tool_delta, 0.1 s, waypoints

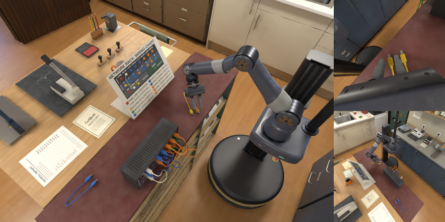R 187 1088 800, 22 73 -64, -95 0 -33, 29. Base. Camera 2005, 0 82 58, 100 0 0

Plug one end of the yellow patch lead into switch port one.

R491499511499500501500 B499500500
